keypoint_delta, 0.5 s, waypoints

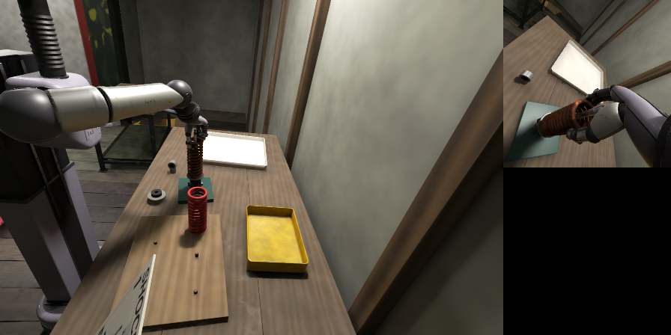R -147 339 708, 0 100 0, 37 0 93, 48, tips 13 7 105, 20 67 106, 5 67 106, -9 34 55. Base. Camera 539, 6 50 86, 99 -12 0

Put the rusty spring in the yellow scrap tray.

R501395499506501517493500485t503537490i498482496m500482494r500500495
